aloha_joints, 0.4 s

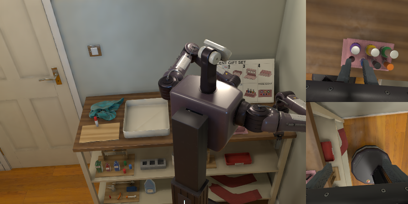R joints 80 67 -96 124 -79 -12 21, 359 -259 144, 0 1 -100, -81 -58 -1, 110. L joints 98 13 -119 105 -69 -9 37, 430 52 128, 17 12 -98, 60 -80 1, 24. Torso joints 807. Base. Camera -945 -507 1440, 60 50 -63, 58 -81 -9
[1.714, 0.223, -2.070, 1.826, -1.201, -0.157, 0.652, 0.22, 1.393, 1.174, -1.668, 2.170, -1.385, -0.208, 0.358, 1.00, 0.807, 0.000, 0.000, 0.000]

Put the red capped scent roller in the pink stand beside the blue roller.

[1.781, 0.585, -2.153, 2.094, -1.150, -0.272, 0.592, 0.30, 1.381, 1.173, -1.676, 2.160, -1.368, -0.220, 0.346, 1.00, 0.813, 0.000, 0.000, 0.000]
